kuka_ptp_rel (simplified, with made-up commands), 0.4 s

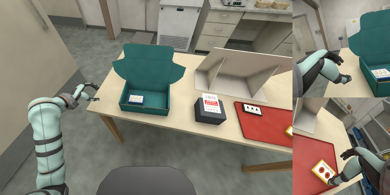R joints -9 122 -44 88 86 -13 78, 317 -729 887, 0 0 -100, 56 -83 0, 72, tips 13 -3 104, 18 81 105, 3 81 105. L joints 11 13 15 130 64 -86 51, 479 232 922, 34 -58 -74, -94 -20 -27, 44, tips 12 -11 104, 18 -68 105, 3 -68 105. Torso joints 220. Base. Head 0 45. Camera 151 -2 1334, 59 0 -81, 0 -100 0

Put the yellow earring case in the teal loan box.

R: PTP_REL {A1 1.37, A2 -11.83, A3 4.41, A4 -4.36, A5 -14.79, A6 -7.04, A7 9.53}
R: GRIP(71.4)
L: GRIP(44.0)
